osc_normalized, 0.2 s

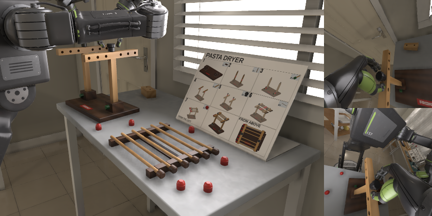R 392 -77 296, 0 0 -100, -80 60 1, 43, tips 15 18 124, 24 75 126, 6 75 126, -10 40 66, -22 39 59. L 423 150 297, 0 0 -100, -93 -38 0, 43, tips 15 -18 124, 23 -76 126, 6 -76 125, -10 -40 66, -22 -39 59. Base. Camera -296 -926 401, 72 61 -33, 65 -76 0

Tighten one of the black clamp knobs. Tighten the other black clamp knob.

[-0.003, 0.000, 0.001, 0.000, 0.000, 0.000, 0.11, 0.000, 0.000, 0.000, 0.000, 0.000, 0.000, 0.000, 0.000, 0.000, 0.000, 0.000, 0.000, 0.000, 0.000, 0.000, -0.003, 0.000, 0.001, 0.000, 0.000, 0.000, 0.11, 0.000, 0.000, 0.000, 0.000, 0.000, 0.000, 0.000, 0.000, 0.000, 0.000, 0.000, 0.000, 0.000, 0.000, 0.000, 0.000, 0.000, 0.000]
